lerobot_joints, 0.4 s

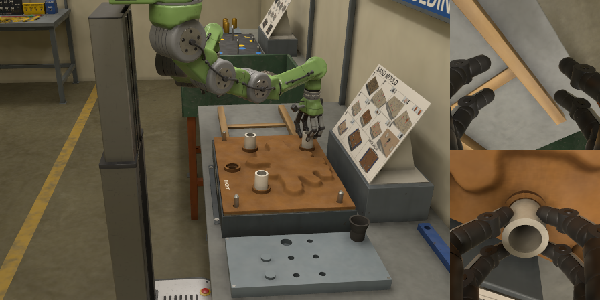R joints -37 44 11 40 141 117 58, 541 159 150, -1 0 -100, -51 86 1, 20, tips 19 -18 146, 18 19 146, -18 18 146, -18 -17 146. L joints 71 -25 72 65 60 -148 -47, 206 552 191, 0 0 -100, -80 59 0, 63, tips 18 39 146, 18 -40 146, -18 -39 146, -18 39 147. Torso joints 814. Base. Camera 116 -1481 891, 6 90 -43, 100 -7 0
{"right_j1.pos": -37.4, "right_j2.pos": 43.7, "right_j3.pos": 11.3, "right_j4.pos": 40.2, "right_j5.pos": 141.1, "right_j6.pos": 117.3, "right_j7.pos": 57.7, "right_grip.pos": 16, "right_thumb_x.pos": 18.7, "right_thumb_y.pos": -17.6, "right_thumb_z.pos": 146.3, "right_index_x.pos": 18.4, "right_index_y.pos": 18.7, "right_index_z.pos": 146.1, "right_middle_x.pos": -18.4, "right_middle_y.pos": 17.9, "right_middle_z.pos": 146.0, "right_ring_x.pos": -18.4, "right_ring_y.pos": -17.4, "right_ring_z.pos": 146.0, "left_j1.pos": 70.5, "left_j2.pos": -24.9, "left_j3.pos": 72.3, "left_j4.pos": 65.4, "left_j5.pos": 59.7, "left_j6.pos": -147.5, "left_j7.pos": -47.2, "left_grip.pos": 50, "left_thumb_x.pos": 18.1, "left_thumb_y.pos": 38.9, "left_thumb_z.pos": 146.4, "left_index_x.pos": 18.4, "left_index_y.pos": -39.8, "left_index_z.pos": 146.5, "left_middle_x.pos": -18.4, "left_middle_y.pos": -39.3, "left_middle_z.pos": 146.5, "left_ring_x.pos": -18.4, "left_ring_y.pos": 39.2, "left_ring_z.pos": 146.6, "t1.pos": 813.6, "forward.pos": 0.0, "left.pos": 0.0, "turn_left.pos": 0.0}

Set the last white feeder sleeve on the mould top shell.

{"right_j1.pos": -37.5, "right_j2.pos": 43.9, "right_j3.pos": 10.8, "right_j4.pos": 40.0, "right_j5.pos": 141.6, "right_j6.pos": 116.3, "right_j7.pos": 58.2, "right_grip.pos": 5, "right_thumb_x.pos": 18.9, "right_thumb_y.pos": -13.5, "right_thumb_z.pos": 145.2, "right_index_x.pos": 19.4, "right_index_y.pos": 12.7, "right_index_z.pos": 144.1, "right_middle_x.pos": -17.4, "right_middle_y.pos": 11.9, "right_middle_z.pos": 144.0, "right_ring_x.pos": -17.4, "right_ring_y.pos": -11.4, "right_ring_z.pos": 144.0, "left_j1.pos": 70.5, "left_j2.pos": -24.9, "left_j3.pos": 72.3, "left_j4.pos": 65.4, "left_j5.pos": 59.7, "left_j6.pos": -147.5, "left_j7.pos": -47.2, "left_grip.pos": 50, "left_thumb_x.pos": 18.1, "left_thumb_y.pos": 39.1, "left_thumb_z.pos": 146.4, "left_index_x.pos": 18.4, "left_index_y.pos": -40.3, "left_index_z.pos": 146.5, "left_middle_x.pos": -18.4, "left_middle_y.pos": -39.7, "left_middle_z.pos": 146.5, "left_ring_x.pos": -18.4, "left_ring_y.pos": 40.1, "left_ring_z.pos": 146.6, "t1.pos": 813.6, "forward.pos": 0.0, "left.pos": -0.1, "turn_left.pos": 0.0}
